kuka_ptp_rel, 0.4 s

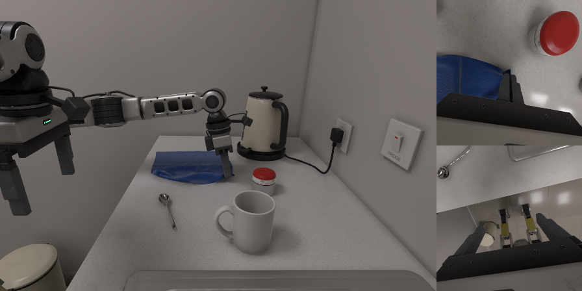R joints 112 14 -81 100 -66 100 -90, 341 10 1061, 0 0 -100, 0 -100 0, 110. L joints 90 25 -73 35 80 -87 11, 654 290 940, 20 -10 -97, 4 -99 11, 2. Torso joints 347. Camera 607 -348 1275, 3 93 -37, 100 -2 2

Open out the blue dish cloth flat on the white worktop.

L: PTP_REL {A1 -0.23, A2 0.25, A3 0.04, A4 0.45, A5 -0.04, A6 0.12, A7 0.17}
L: GRIP(2.9)
